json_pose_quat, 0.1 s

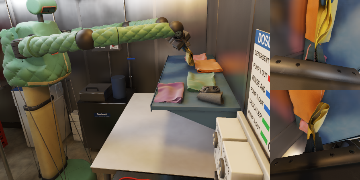R 1107 29 1382, 20 70 -69, -59 -47 -65, 5. L 1087 145 1393, 71 3 -71, -71 -3 -71, 4. Base. Camera 1226 -1417 1646, -30 89 -34, 95 29 -8
{"right": {"position": [1.107, 0.029, 1.382], "rotation": [0.394, -0.857, 0.330, 0.034], "gripper": 0.005}, "left": {"position": [1.087, 0.145, 1.393], "rotation": [0.277, -0.668, 0.638, -0.265], "gripper": 0.004}, "base": [0.000, 0.000, 0.000]}

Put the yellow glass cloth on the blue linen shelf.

{"right": {"position": [1.105, 0.029, 1.372], "rotation": [0.394, -0.857, 0.331, 0.033], "gripper": 0.004}, "left": {"position": [1.085, 0.145, 1.384], "rotation": [0.277, -0.668, 0.638, -0.264], "gripper": 0.003}}
